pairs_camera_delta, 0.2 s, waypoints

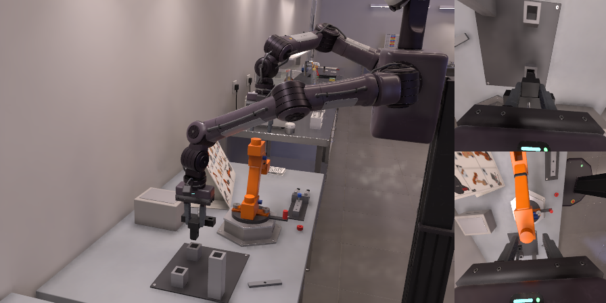R 117 -81 1477, -9 99 14, 95 12 -27, 51. L -100 218 1317, -2 94 34, -96 -12 25, 35. Base. Camera 1525, 4 -96 -29

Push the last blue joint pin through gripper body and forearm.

R: position x=+37 y=-11 z=+26 rotation rx=+1.5 ry=+3.7 rz=+0.1 grip=-8 | L: position x=+1 y=-1 z=+1 rotation rx=-0.2 ry=+0.0 rz=-0.3 grip=-35 | base forward=+0 left=+0 turn_left=+0.0
